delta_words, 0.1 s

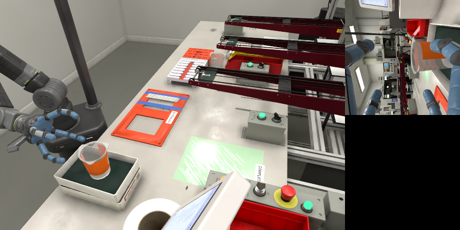R -347 486 539, 93 8 -35, 20 70 68, 120, tips 0 -68 146, 68 0 147, 1 68 147, -68 0 147. Camera 684, -4 61 79, 100 6 0

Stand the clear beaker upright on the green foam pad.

done
